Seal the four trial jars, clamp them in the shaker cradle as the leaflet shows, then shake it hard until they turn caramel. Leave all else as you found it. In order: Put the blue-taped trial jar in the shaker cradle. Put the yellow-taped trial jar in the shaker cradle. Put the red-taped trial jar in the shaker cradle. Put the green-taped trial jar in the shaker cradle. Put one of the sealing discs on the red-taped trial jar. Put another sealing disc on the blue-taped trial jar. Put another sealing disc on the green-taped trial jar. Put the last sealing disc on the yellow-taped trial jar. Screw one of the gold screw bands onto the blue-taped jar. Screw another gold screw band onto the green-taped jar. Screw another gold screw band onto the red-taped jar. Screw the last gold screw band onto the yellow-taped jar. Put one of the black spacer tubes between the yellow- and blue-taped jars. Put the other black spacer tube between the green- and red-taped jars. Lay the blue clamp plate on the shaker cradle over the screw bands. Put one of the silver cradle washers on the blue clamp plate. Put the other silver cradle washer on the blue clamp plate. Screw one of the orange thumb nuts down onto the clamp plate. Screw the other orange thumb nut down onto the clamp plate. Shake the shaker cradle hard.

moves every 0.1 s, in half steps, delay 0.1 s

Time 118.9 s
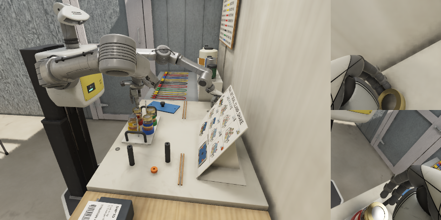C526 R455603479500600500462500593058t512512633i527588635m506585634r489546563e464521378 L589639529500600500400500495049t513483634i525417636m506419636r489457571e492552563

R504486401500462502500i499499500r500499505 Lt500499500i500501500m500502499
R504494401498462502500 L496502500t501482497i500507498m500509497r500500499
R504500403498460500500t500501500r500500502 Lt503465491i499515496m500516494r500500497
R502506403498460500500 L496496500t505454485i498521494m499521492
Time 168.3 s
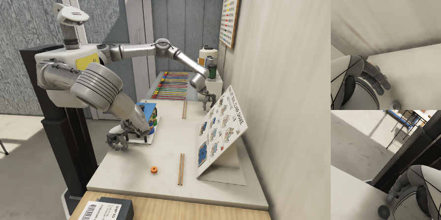C526 R437643427500600500404500530020t516525622i517575623m507547581r489543572e455536361 L572635525501600500416501446050t513482634i525416635m507417636r489457571e493541562

Rt501507500i501494501
Rt502510500i501491501
Rt500501500i500497500
Rt500503499i500496499m500500499r500500499
Rt500506498i501494498m500500496r500500497
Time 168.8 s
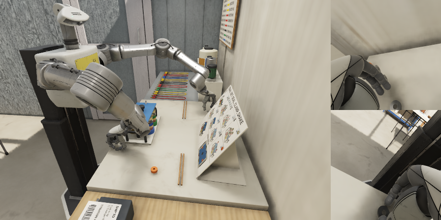C526 R437643428499600500404499530009t517533622i518569623m507547581r489543572e455536361 L572635525501600500416501446050t513482634i525416635m507417636r489457571e493541562

Rt500509498i501492498
Rt500507499m500500496r500500497
R500488500t500506499m500500497r500500497
R500464498t500506499m500500497r500500497
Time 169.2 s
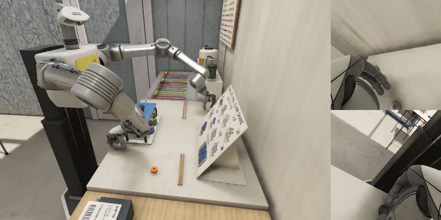C526 R437643428500600500404500530006t517535621i518567622m507547576r489544569e455536361 L572635525501600500416501446050t513482634i525416635m507417636r489457571e493541562

R502434502t500507498i501493498m500500497r500500497
R507410507500496498500
R516402518500488500500t500507498m500500497r500501497e493434511
R531406534500478500500
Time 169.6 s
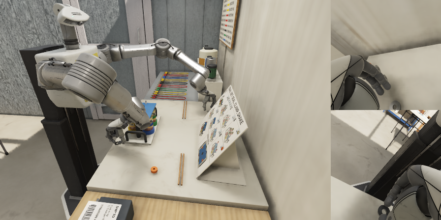C526 R438631428501600501404501529006t517535622i518567623m507547573r489544565e452528359 L572635525501600500416501446050t513482634i525416635m507417636r489457571e493541562

R544414547498472500500t500507498i501492497m500500497r500501497
R551418550498468500500
R553422552500466502500t500508498m500501498r500501498
R553426554500464502500
